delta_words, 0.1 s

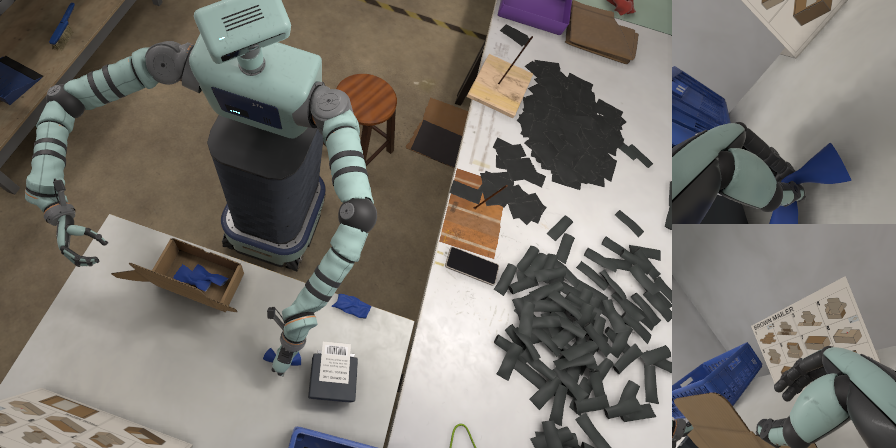R -471 994 359, 93 24 -26, -27 1 -96, 31, tips 13 17 104, 18 61 105, 4 61 105. L -31 1214 131, 0 100 0, 31 0 95, 0, tips 12 -29 105, 16 -41 105, 3 -39 106. Base. Camera 1992, 9 91 41, 100 -10 0

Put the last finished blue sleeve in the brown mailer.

R right 0t500501500i500500500m500500500 L left 2 up 29 away 11 tipaway 0t501485495i500509496m501505497 B500500500
